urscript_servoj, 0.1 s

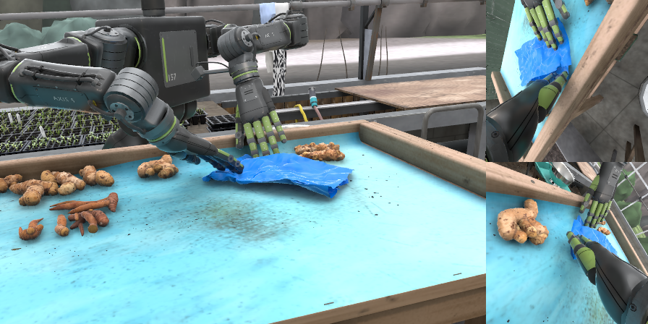R joints 68 84 -74 96 121 -68 -78, 400 -394 892, 9 -2 -100, 18 98 -1, 29, tips 56 104 74, 27 141 99, 4 154 102, -17 143 101, -40 123 85. L joints 94 -4 -93 91 72 -82 33, 401 -125 924, 7 44 -90, -52 79 34, 31, tips 54 -102 77, 26 -142 99, 3 -155 101, -17 -143 100, -39 -123 85. Torso joints 377. Camera 843 -971 1181, -48 82 -31, 87 49 -5
servoj([1.1786, 1.4713, -1.2883, 1.6831, 2.1181, -1.1864, -1.3591]) # right
rq_move(179) # right
set_thumb([0.056, 0.104, 0.074]) # right
set_index([0.027, 0.141, 0.099]) # right
set_middle([0.004, 0.154, 0.102]) # right
set_ring([-0.017, 0.143, 0.101]) # right
set_little([-0.040, 0.123, 0.085]) # right
servoj([1.6411, -0.0772, -1.6237, 1.5949, 1.2500, -1.4236, 0.5738]) # left
rq_move(172) # left
set_thumb([0.054, -0.102, 0.077]) # left
set_index([0.026, -0.142, 0.099]) # left
set_middle([0.003, -0.155, 0.101]) # left
set_ring([-0.017, -0.143, 0.100]) # left
set_little([-0.039, -0.123, 0.085]) # left
set_torso([0.377])

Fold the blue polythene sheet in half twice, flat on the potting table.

servoj([1.1788, 1.4697, -1.2876, 1.6915, 2.1126, -1.1806, -1.3448]) # right
set_index([0.026, 0.142, 0.099]) # right
set_middle([0.005, 0.154, 0.102]) # right
set_ring([-0.017, 0.145, 0.098]) # right
servoj([1.6405, -0.0808, -1.6252, 1.5869, 1.2563, -1.4274, 0.5668]) # left
rq_move(174) # left
set_thumb([0.054, -0.102, 0.078]) # left
set_index([0.027, -0.141, 0.100]) # left
set_middle([0.004, -0.154, 0.102]) # left
set_ring([-0.018, -0.143, 0.099]) # left
set_little([-0.039, -0.122, 0.086]) # left
